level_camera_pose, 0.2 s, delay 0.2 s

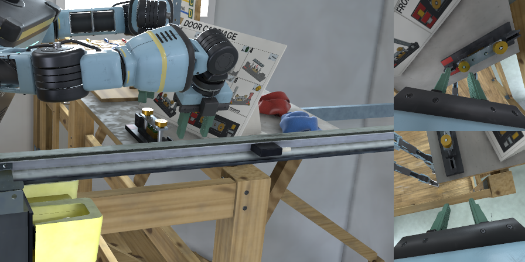R 26 447 1357, -15 93 34, 91 0 41, 45. L -94 448 1621, -1 100 0, -32 0 -95, 40. Base. Camera 555, 2 31 95, 100 -8 0
R507612589485593534591500541045 L477612655499600500468500405040 B500500500

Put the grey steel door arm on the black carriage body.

L472610668500600500498500400040
